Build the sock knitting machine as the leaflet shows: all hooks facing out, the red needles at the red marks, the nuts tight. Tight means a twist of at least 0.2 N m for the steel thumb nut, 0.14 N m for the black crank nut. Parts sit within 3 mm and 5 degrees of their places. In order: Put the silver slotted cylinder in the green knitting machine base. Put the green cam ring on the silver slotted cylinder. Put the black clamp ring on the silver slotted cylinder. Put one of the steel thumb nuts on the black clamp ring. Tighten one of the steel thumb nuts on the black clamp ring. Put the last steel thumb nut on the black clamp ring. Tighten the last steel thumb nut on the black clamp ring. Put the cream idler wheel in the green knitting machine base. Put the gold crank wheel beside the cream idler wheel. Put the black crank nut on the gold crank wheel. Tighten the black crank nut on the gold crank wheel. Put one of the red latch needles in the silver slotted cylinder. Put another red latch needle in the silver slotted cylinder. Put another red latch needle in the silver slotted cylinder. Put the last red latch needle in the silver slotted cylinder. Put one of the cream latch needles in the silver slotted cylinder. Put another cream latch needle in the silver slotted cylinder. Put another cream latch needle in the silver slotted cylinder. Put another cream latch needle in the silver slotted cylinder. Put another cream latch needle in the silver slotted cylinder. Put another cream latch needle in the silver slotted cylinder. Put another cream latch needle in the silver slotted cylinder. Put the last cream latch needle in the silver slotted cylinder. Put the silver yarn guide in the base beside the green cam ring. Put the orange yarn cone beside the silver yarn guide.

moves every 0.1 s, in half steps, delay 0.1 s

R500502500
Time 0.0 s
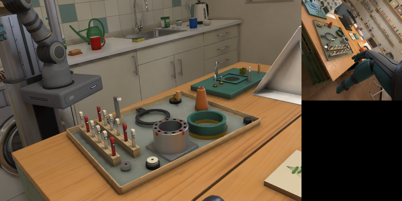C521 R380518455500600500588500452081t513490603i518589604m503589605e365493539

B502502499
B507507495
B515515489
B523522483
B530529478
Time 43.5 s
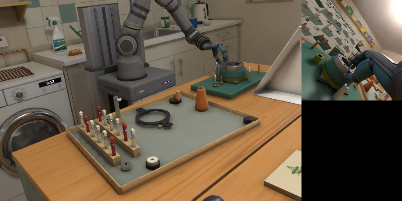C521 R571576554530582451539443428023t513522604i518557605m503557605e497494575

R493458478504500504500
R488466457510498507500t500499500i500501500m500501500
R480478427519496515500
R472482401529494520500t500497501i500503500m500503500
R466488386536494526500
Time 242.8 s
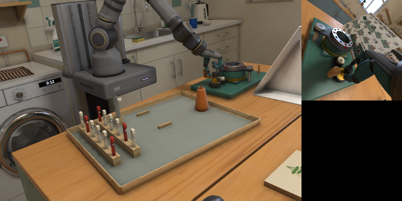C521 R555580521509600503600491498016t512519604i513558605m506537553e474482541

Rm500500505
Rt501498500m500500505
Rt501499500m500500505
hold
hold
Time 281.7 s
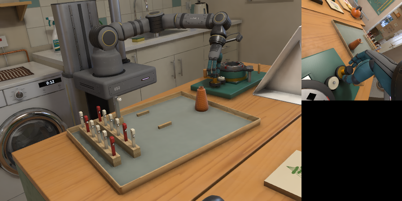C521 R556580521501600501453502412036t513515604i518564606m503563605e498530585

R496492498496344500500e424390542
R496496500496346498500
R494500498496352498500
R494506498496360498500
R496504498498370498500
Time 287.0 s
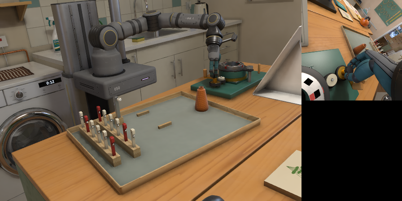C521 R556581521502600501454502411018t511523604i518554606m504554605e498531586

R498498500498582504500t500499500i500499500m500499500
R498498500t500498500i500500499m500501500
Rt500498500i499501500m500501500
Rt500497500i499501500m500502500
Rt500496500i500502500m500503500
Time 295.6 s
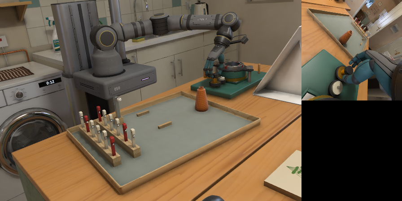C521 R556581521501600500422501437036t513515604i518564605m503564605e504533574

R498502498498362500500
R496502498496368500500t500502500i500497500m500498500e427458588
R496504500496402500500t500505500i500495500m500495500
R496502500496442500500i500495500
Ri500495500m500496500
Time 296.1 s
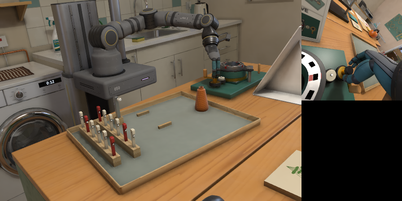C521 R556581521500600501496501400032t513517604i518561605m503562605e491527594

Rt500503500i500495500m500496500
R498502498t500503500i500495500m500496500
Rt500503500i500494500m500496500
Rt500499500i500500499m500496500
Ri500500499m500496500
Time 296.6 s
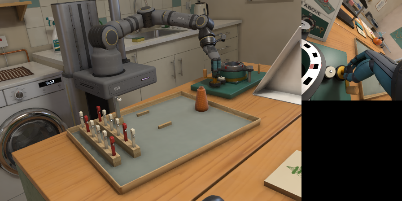C521 R555581521500600500507500400021t513521604i518555606m503555605e490525595

Rm500495500
Rt500506499i500495499m500499499
Rt501514497i500490498m500497498
Rt502521494i499486496m501495497
Rt502518495
Ri499486496m501494498
hold
Rm500494498
R500502500500502500500
R500502500500516500500
R500502500500534500500
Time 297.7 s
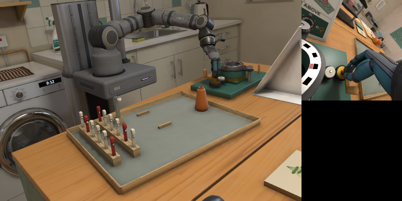C521 R555581521500600500507500400018t512523604i517554606m504553605e490525595

R500502500500548500500t503519494i500486495
R500502500500552500500t504522492i499484494m500493497
R498502500500540500500t505519494i499486495
Rt507521493i499485495m500492497
Rt508524491i499483493m500491496
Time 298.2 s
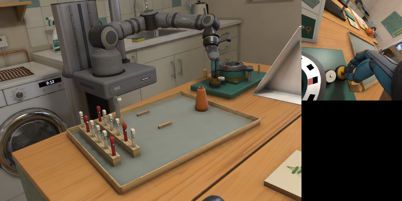C521 R556581521500600500481500402018t509523604i518554605m503554605e493529592

Rt508525490i498482493
hold
Rm501492497
R500500498500506500500
R500500498500524500500
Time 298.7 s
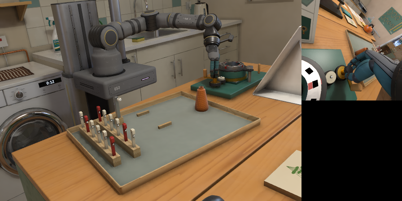C521 R555581521500600500477500403017t510524604i517554605m502553605e494530591

R500502498500544500500
R500502500500560500500t509525491
R500500500500564500500t508519494i500486495m501494498
R500500500502550500500t503507499i500495499m500498500e526516458
Rt501499500i499501500m499500500
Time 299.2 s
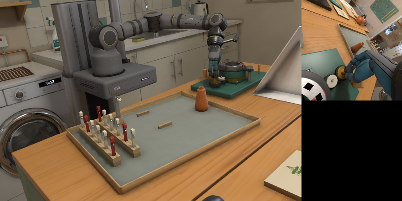C521 R556581521500600499453499412017t508524604i518554606m503553605e498531586

Rt501499500i499502500m500501499
Rt501498500i499502500m500501499
Rt501498500i499502500m500502500
Rt501495500i499505500m500506500
Rt502493500i500508499m500508500
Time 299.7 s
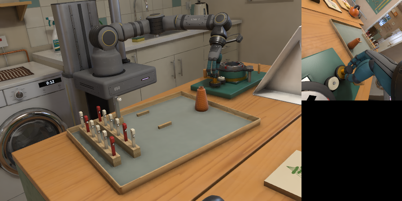C521 R556581521500600500442500419023t509521604i518557606m503556605e500533582

Rt503495500i500506499m501506500
hold
Ri501500500
Ri500499500m500501500
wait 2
R498480498
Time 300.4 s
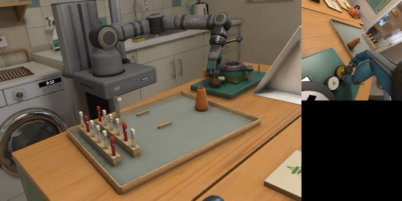C521 R556581521500600500442500419036t512515604i517564605m503564605e500533582

R496462494
R487454481500496500500
R474462463500492500500
R456472434500486500500
R439480409500480500500
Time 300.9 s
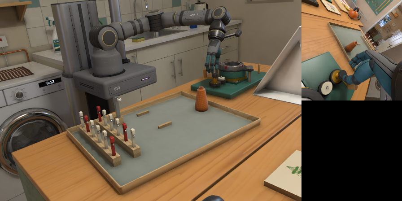C521 R553574518501600500443500418036t512515604i517564605m503564605e500530583

R424486388500474500500
R415490377498470500500e494472500
R409492373498466500500e496470494
R405494371498464500500
R403496371498462500500
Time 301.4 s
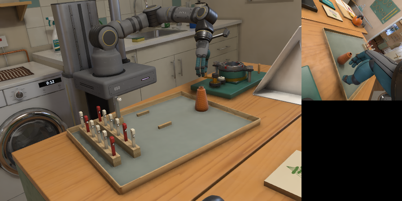C521 R539571497501600501460501409036t512515604i517564605m503564605e498524583

R405498371498460502500
R405500371498458502500
R404500369498456500500e497418416
R402500369498456500500
R402498369498456500500
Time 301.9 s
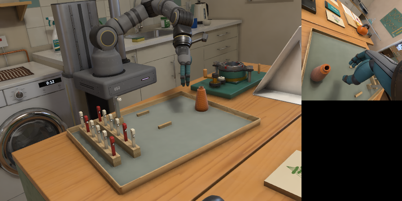C521 R520571472500600501486501401036t512515604i517564605m503564605e498512573

R404500367498456500500
R404502367498456500500
R406500367498456498500e423420340
R407498371498456498500
R407494371496458498500
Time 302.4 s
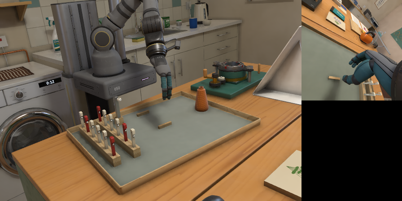C521 R501571448499600502515502401036t512515604i517564605m503564605e490493546

R406494369496460498500
R408494367498460496500e434516367
R408498369498462496500e443538371
R409504373498464496500
R411508377498466498500
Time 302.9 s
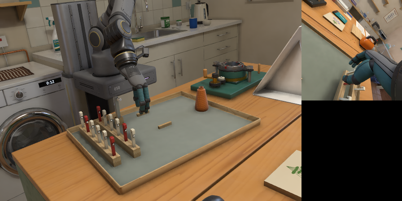C521 R483571423499600501541501409036t512515604i517564605m503564605e476492520

R415510387498470498500
R424514402500476498500
R442520427500484498500
R461526452500490498500
R481522475
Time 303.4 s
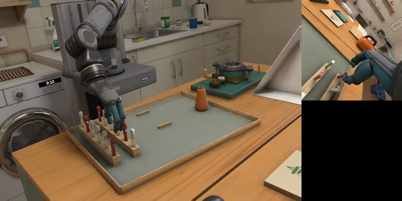C521 R468573404500600501556501417036t512515604i517564605m503564605e464505499

hold
R498508496
hold
hold
hold
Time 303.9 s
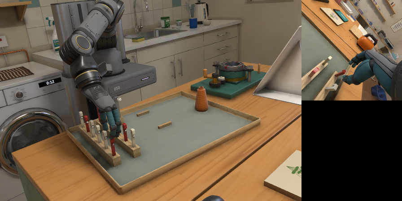C521 R466575402500600500557500418036t512515604i517564605m503564605e461509496

hold
Rt501497501i500504501m500496498
Rt501490502i499512502m501483489
Rt501481501i497519500m501477476
Rt500479498i496518498m502479463
Rt500484497i496514497m501488472
Ri498508498
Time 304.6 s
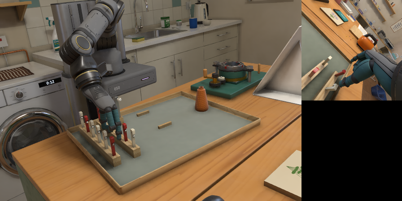C521 R466575402500600500557500418050t513498605i515581606m504540581e461509496

Rt500496499m500499494
Rm500500496
Rt500508501i500497501
Rt500514502i500492502
Rt500516501i500489501
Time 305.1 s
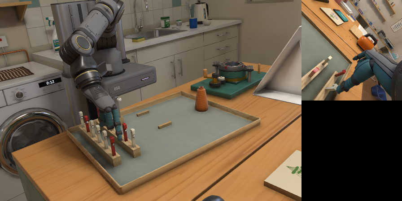C521 R466575402500600500557500418059t513491603i513589604m505536563e461509496

Rt500512500i500488500
Rt500511500i500489500
Rt500512500i500488500
Rt500513500i500487500
Ri500488500
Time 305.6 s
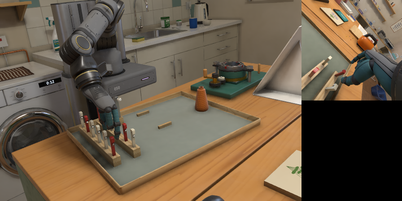C521 R466575402500600500557500418029t513511605i513571605m505536563e461509496

Rt500501500i500497500
Rt501510498i501489498m500500498
Rt500502500i500496500m500501500
Rt501508498i501491498m500500499
Rt499497501i499502501m500500501
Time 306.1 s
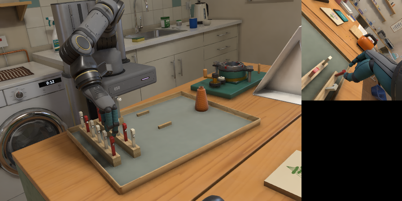C521 R466575402500600500557500418010t513524604i513556605m505536562e461509496

hold
Rt499496501
Ri500501500
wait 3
R500514504
R500524506498500500500
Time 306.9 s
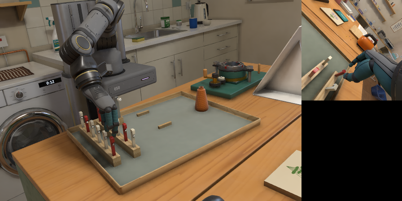C521 R466575402500600500557500418013t513521605i513558605m505536562e461509496

R498532506
R498532504
R498524502
hold
hold
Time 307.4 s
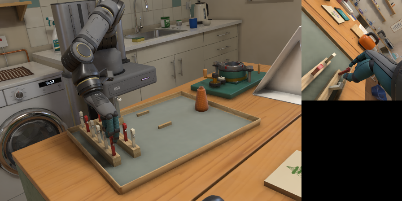C521 R466580403500600500557499418013t513521605i513558605m505536562e462509496

Rt500504500i500498500
Rt500506500i500496500
Rt500506500i500496500
Rt500505500i500495500
Rt500505500i500495500
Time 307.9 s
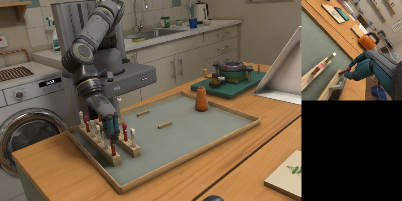C521 R466580403500600500557499418006t513526605i513554605m505536562e462510496

Rt500505500i500495500
Rt500505500i500495500
Rt500503499i500497499
Rt501507497i501493497m500500498
Rt501511496i502489496m500500497
Rt501511496
Rt501511496m500500497
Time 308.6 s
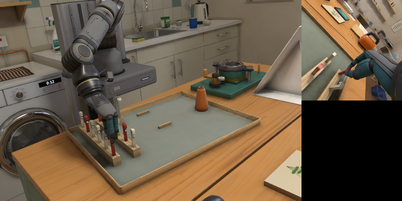C521 R466580403500600500557499418000t513530604i513550605m505536560e462510496

Rm500500497
hold
Rm500500497
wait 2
R500482502t501509497m500500498
R502460502t501508498i501491497m500500498
